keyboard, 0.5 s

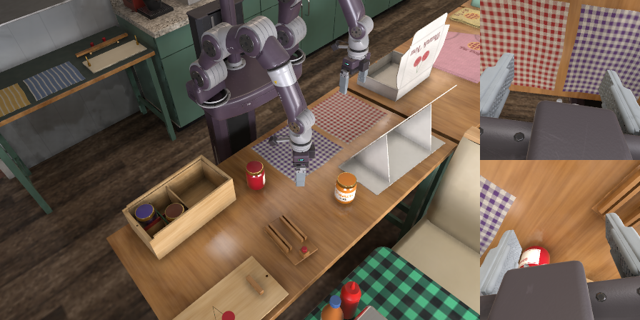R 108 921 823, -1 100 0, -6 0 -100, 93. L 343 810 1145, 0 100 0, -80 0 -60, 94. Base. Camera 1092, -7 71 70, 99 10 0

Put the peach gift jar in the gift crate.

R> d97 f7 w13 q15
